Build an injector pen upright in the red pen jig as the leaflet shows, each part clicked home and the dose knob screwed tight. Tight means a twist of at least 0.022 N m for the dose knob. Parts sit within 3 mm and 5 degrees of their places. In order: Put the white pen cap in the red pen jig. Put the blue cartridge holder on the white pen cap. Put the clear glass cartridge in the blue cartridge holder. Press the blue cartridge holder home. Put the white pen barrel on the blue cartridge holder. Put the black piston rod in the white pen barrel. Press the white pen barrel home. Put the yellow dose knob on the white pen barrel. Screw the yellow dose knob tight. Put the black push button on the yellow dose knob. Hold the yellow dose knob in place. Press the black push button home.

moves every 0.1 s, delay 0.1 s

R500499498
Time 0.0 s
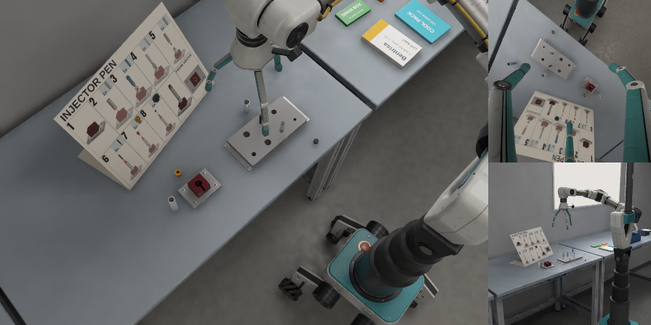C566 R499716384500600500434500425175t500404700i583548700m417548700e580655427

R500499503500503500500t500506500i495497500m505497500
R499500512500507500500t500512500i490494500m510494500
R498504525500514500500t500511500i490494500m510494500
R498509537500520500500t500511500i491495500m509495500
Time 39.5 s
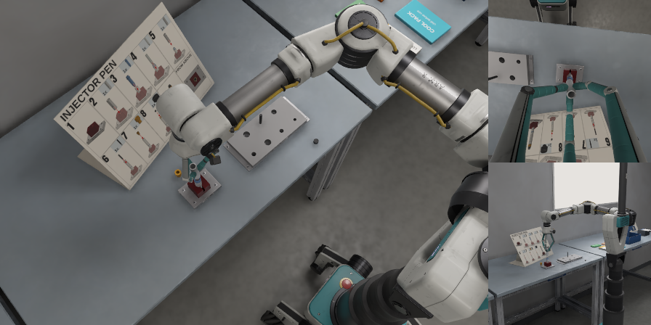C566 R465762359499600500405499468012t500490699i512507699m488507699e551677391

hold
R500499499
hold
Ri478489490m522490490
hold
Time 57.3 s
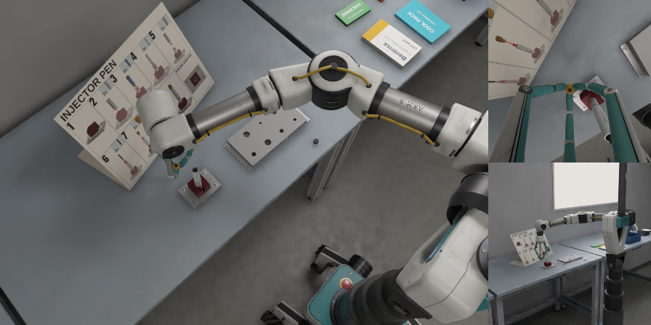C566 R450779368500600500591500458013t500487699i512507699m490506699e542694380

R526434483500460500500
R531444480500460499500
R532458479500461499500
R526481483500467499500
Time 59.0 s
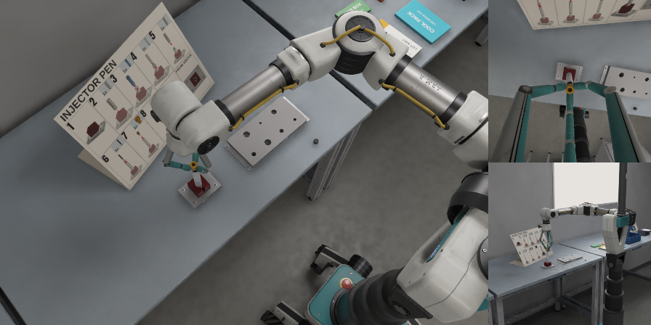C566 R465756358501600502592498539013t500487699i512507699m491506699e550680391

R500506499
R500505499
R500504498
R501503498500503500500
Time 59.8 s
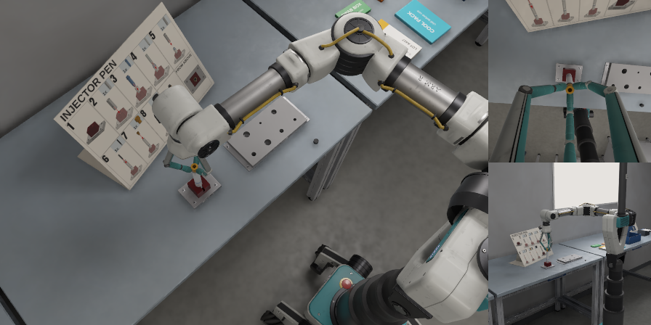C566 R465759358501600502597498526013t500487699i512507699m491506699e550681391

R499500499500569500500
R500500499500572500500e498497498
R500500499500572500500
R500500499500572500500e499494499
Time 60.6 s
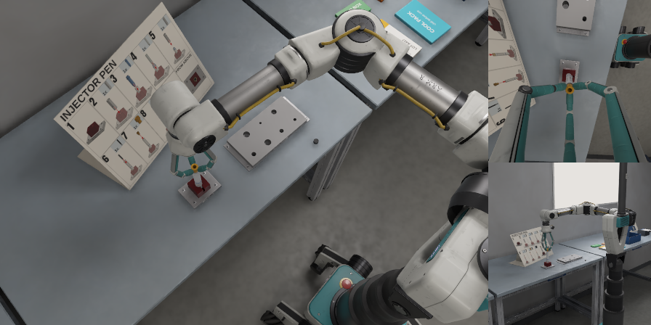C566 R465759359502600499533498405013t500487699i512507699m490506699e550679391

R500500499500573500500e501491500
R501500499500573500500
R501500499500573500500e503491501
R501500499500572500500
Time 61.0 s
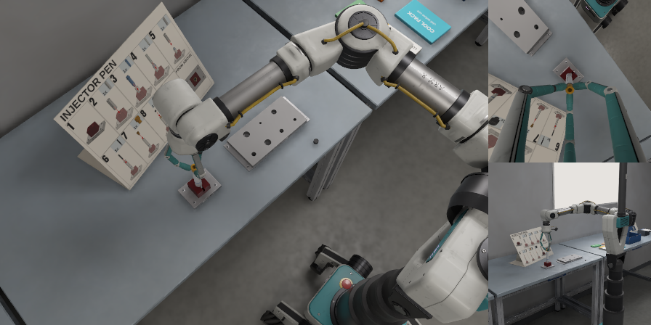C566 R465759359500600498441498419013t500487699i512507699m490506699e551676391

R501500499499572500500e502489500
R501500499499573500500
R501500499500573500500
R501500498500573500500e501489497
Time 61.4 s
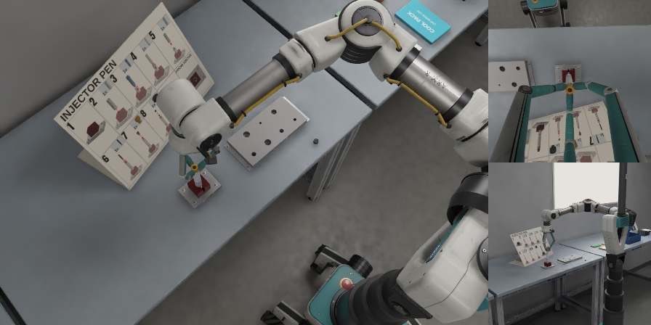C566 R465759359498600498400498491013t500487699i512507699m490506699e552672391

R501500497500573500500
R501500498500573500500e499487494
R501500497500573500500
R501500498500572500500e498485491
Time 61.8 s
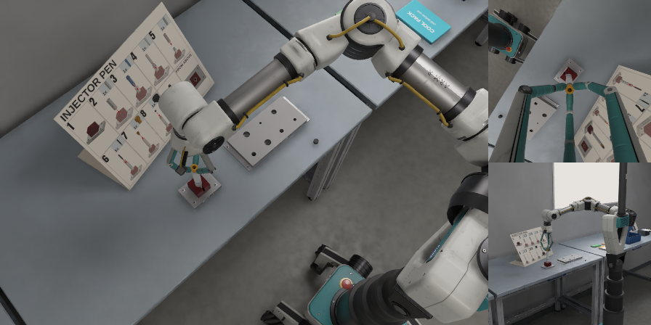C566 R465760359497600500429498570013t500487699i512507699m490506699e552668390

R500500497500572500500
R500500498500573500500
R500500498500573500500e495487487
R500500498500569500500
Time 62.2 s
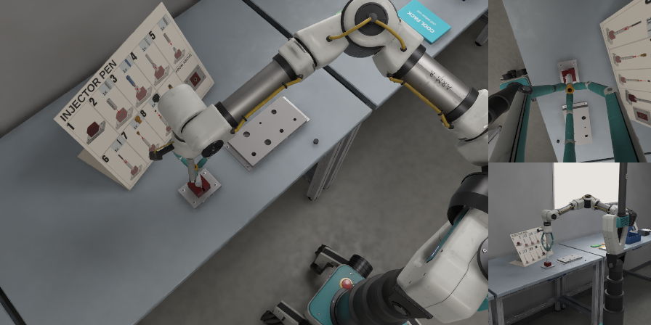C566 R465760359498600502506498600013t500487699i512507699m490506699e551663387

R500499498501549500500
hold
hold
R500500499500502500500
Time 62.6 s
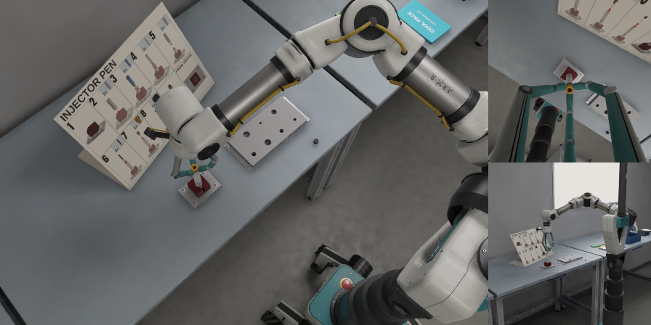C566 R465760359500600503564498577013t500487699i512507699m490506699e549659383

hold
hold
R500500498500498500500t500507498i490493496m509495497
R500500498500495500500t500502499i496497499m503498499
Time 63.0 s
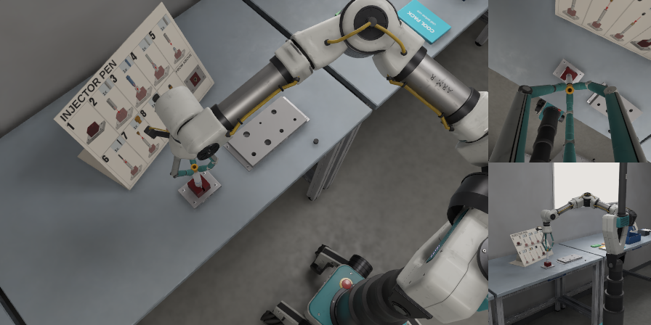C566 R465760359500600503565498576013t500487699i512507699m490506699e549659383

R500500498500491500500t500499500i501500500m499500500
R500499499500485500500t500499500i501501500m499501500
R500499499500467499500t500499500i502501500m499501500e501508505
R500499500499448499500t500498500i502501500m498502500
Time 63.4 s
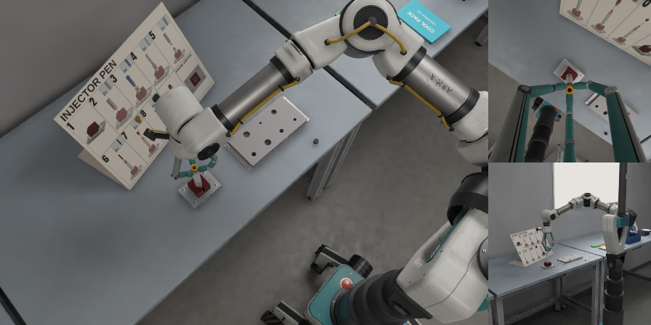C566 R465760358500600502558498581016t500485699i513508700m489506699e549660383

R500499499498434499500t500497500i503501500m497502500e500516509
R500498499498428499500m496502500
R500498499499427499500
R500499499500426500500t500499500m498501500e500516507
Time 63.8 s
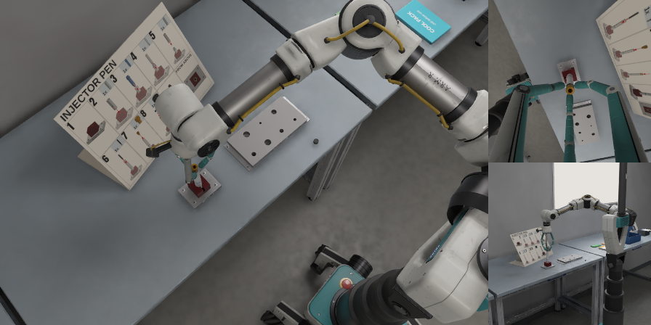C566 R465760359500600501505499600022t500482699i516509700m486508699e550664387

R500499499500426500500
R500499499500426500500e500514505
R500499498500426500500
R500499499500426500500e499512503
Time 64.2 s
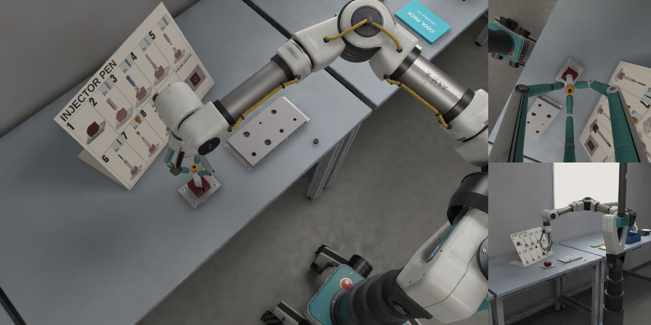C566 R465760359500600500420500560025t500481699i516509700m484509699e551669389

R500499498500426500500
R500499499501426500500e499508501
R501500498501426500500
R500499498501426500500
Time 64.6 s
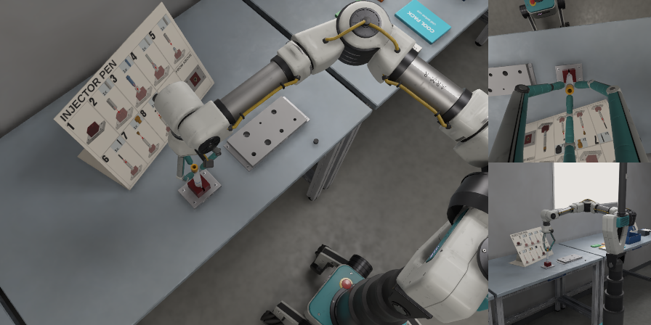C566 R465760359500600500403500477025t500481699i516509700m483509699e551673390

R500499498500426500500e500510502
R500499498500426500500
R500498499500427500500
R501499499501427500500e499509501
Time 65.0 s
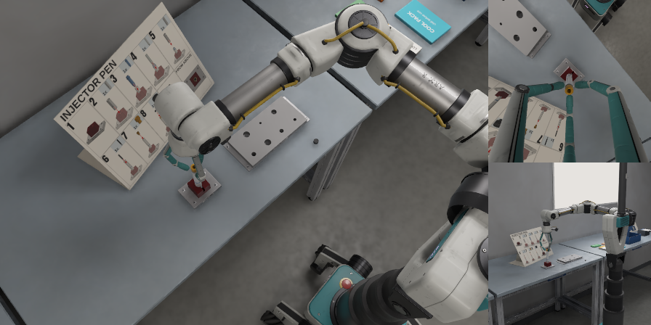C566 R465760359500600500446500416025t500481699i516509700m483509699e551676391

R501500499500426500500
R500499499501426500500e499506500
R500499498500426500500
R500499498500426500500e499505500
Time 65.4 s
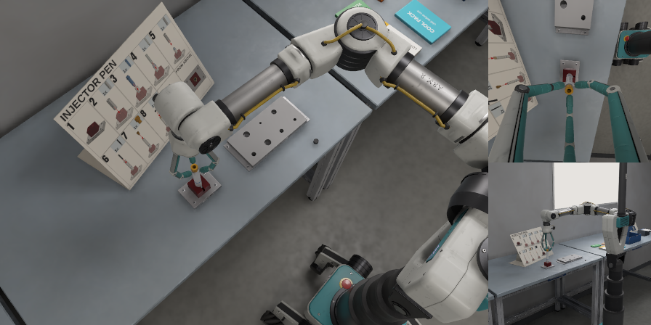C566 R465760359500600500539500408025t500481699i516509700m483509699e551679392

R500500498500426500500
R500499499500426500500e501505501
R500499499500426501500
R500499499500430501500e500505501
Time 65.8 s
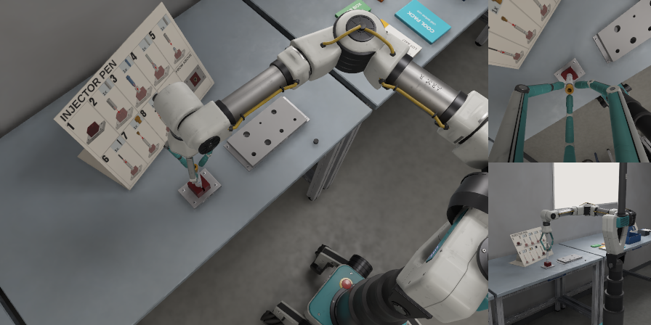C566 R465760359500600500596500471025t500481699i516509700m483509699e551681392

R501499498501450500500
R501499498501474500500
hold
hold
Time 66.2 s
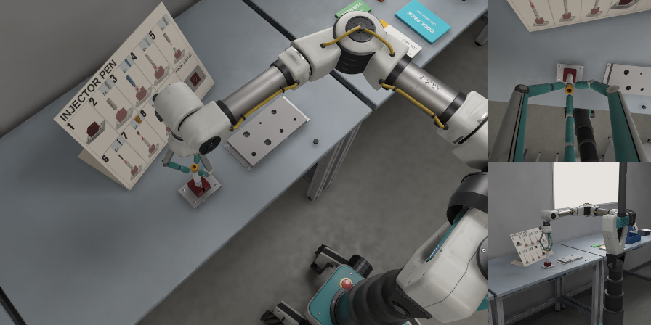C566 R465760359500600500594500534025t500481699i516509700m483509699e551682392

R500499499
Rt500502500i497499500m502499500
R500499499500502500500t500504500i495497500m504498500
R500499498500506500500m504498500
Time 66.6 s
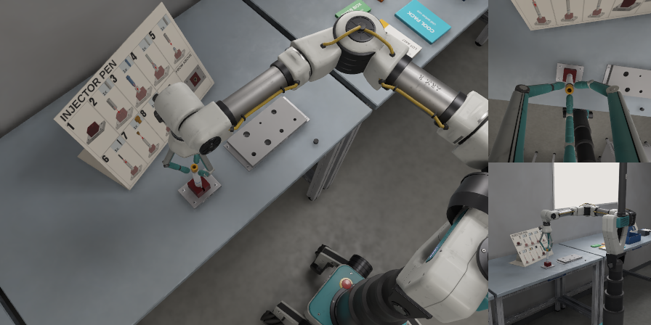C566 R465760359500600500594500535022t500482699i515509700m485509699e551682392

R500500498500518500500t500504500i495497500m504498500
R500500498500532500500t500504500i495497500m504497500
R500500499500549500500t500499500i499499499m501499500
R500500499500561500500t500503498i494496497m506496497e500495499
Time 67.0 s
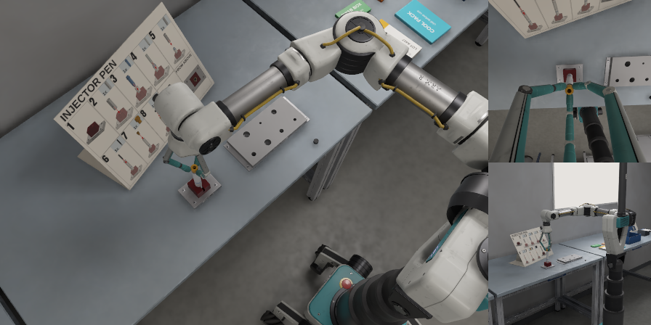C566 R465760359500600500599500512015t500485700i511507700m488507700e551682392

R500501499500568500500t500508497i489494495m511494495
R500500498500570500500t500512496i485493494m513493494e499493499
R501500498500571500500m512492495
R501499499500571500500t500510497i486493495e500494499
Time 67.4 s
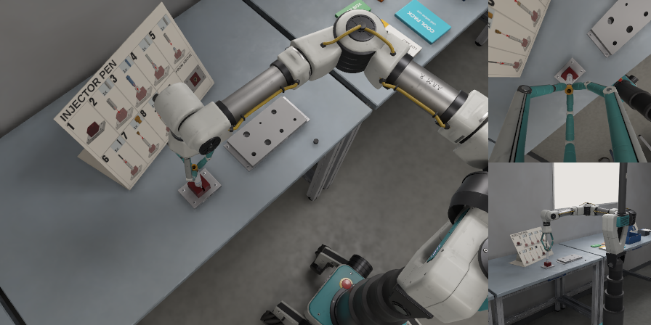C566 R465760359500600500578500438013t500486698i511506699m490507699e551681392

R500499499500572500500m512491495
R500499498500572500500e498493497
R500500498500572500500
R500499499500571500500e500492498
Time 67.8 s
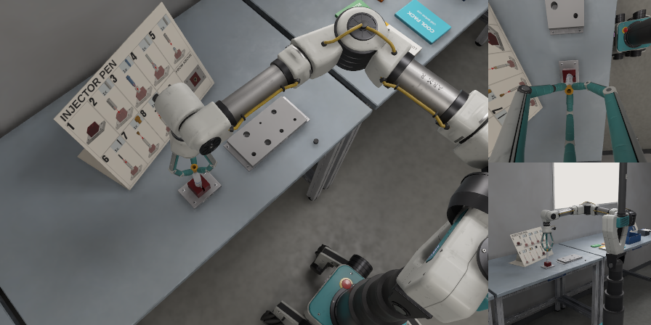C566 R465760359500600500506500400013t500486698i510506699m489507699e551678392

R500499499500571500500
R500499498500571500500
R501500498500571500500e498494497
R500500498500571500500
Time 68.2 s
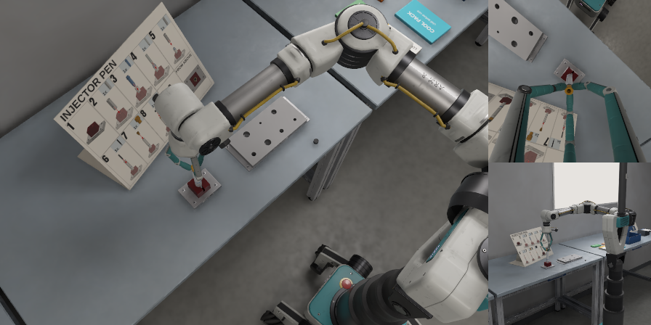C566 R465760359500600500430500429013t500486698i510506699m489507699e551676391

R500499499500572500500e499490496
R500500499500572500500
R501499499500572500500i487494495m511490495
R501499498500571500500e499491496
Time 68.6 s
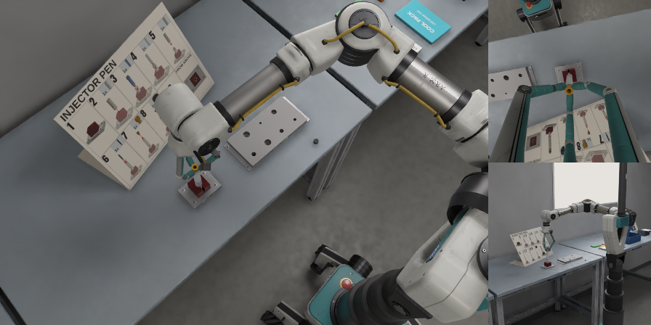C566 R465760359500600500400500495013t500486698i510506699m489507699e550673390

R501499498500571500500
R500499498500571500500e500488495
R500500499500571500500
R500499499500572501500e499488495
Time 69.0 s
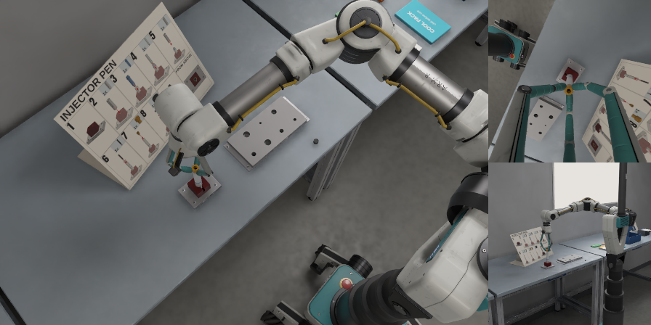C566 R465760359500600500437500578013t500486699i510506699m489506699e550669389

R500500499500572500500
R500499498500571500500e498487492
R500500498500571500500
R500499498500567500500
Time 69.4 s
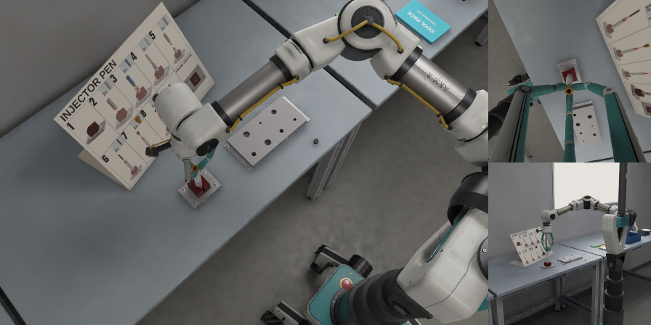C566 R465761359500600500517500599013t500486699i510506699m489506699e550665387

R501499499500548500500
R501499499500526500500
hold
hold
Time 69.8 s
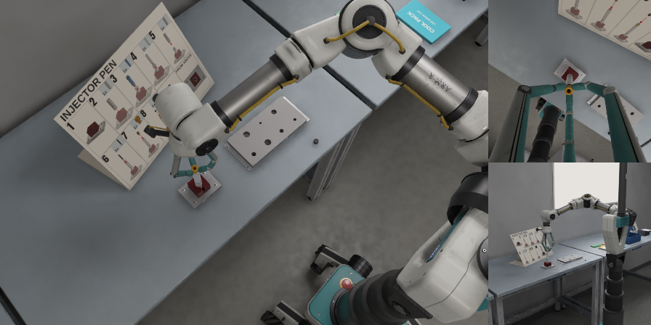C566 R465761359500600499564500577013t500486699i510506699m489506699e550662385

R500499498
Rt500508498i491495497m509493497
R500499498501497500500t500503499i497498499m503498499
R500499498500495500500t500499500i501500500m499500500
R500499498500491500500t500499500i501501500m499500500e499501499
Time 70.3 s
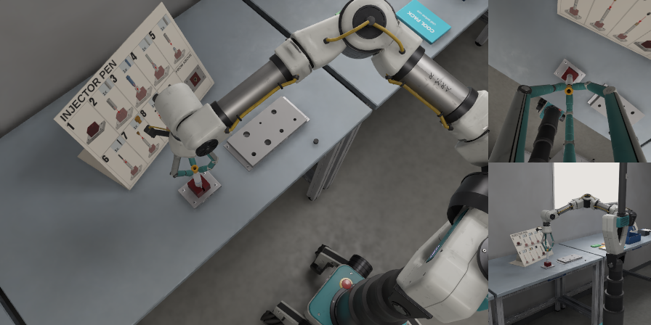C566 R465761359500600500563500577014t500485699i511506699m488507699e550662385

R500499499500486500500t500498500i501501500m499501500
R500499499500468500500t500498500i502501500m498501500
R500499499500448500500t500498500e501512506
R501499499500434500500i504502500m498501500
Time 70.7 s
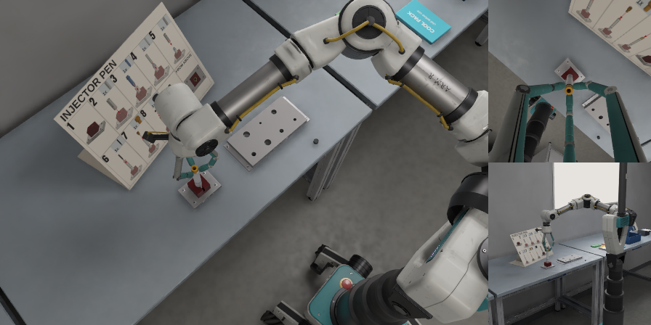C566 R465760359500600500543500590020t500483699i513508699m486508699e550662385

R500498499500428501500m498501500
R501498498500427500500e501515507
R500498498500426500500t500499500m499501500
R500499498501427500500e500513504
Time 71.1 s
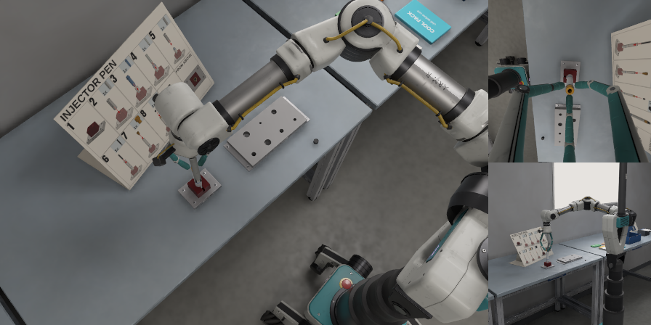C566 R465760359500600500462500592024t500482699i516509699m484509699e550667388

R500500499500427500500t500499501i501500500e501511504
R500500499500427500500
R500499499500426500500
R500499498500426500500e500512503
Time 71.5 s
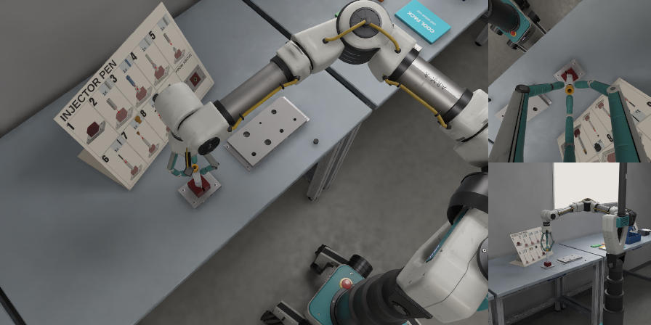C566 R465760359500600500405500531026t500480700i517509699m483509699e551671390

R501499498500426500500
R500499498500426500500
R500499498501426500500e499510501
R500500499501427500500
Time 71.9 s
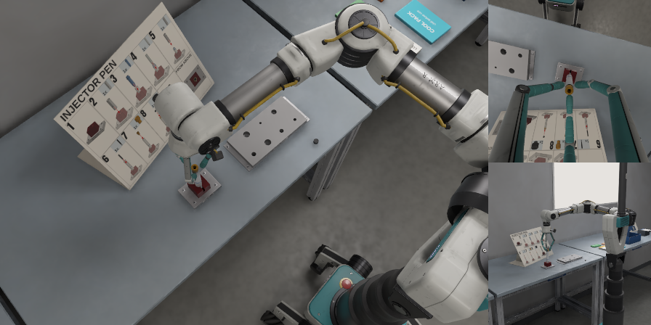C566 R465760359500600499415500447026t500480700i517509699m483509699e551675391

R500499499501427500500e501506501
R501499498500427500500
R500499498500426500500e500508501
R500499499500426500500
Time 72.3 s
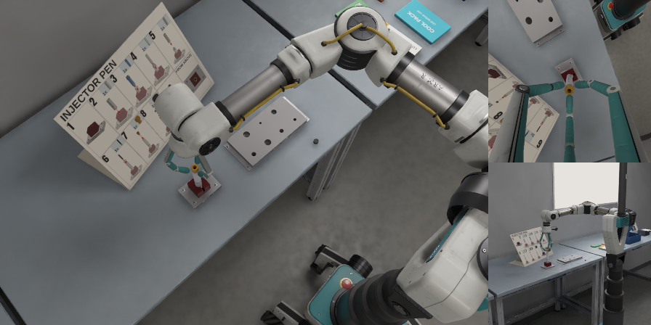C566 R465760359500600500485500401026t500480700i517509699m483509699e551678391

R500499499500426500500e500505500
R501499499500427500500
R500499498500427500500
R501500498500427500500e499506500
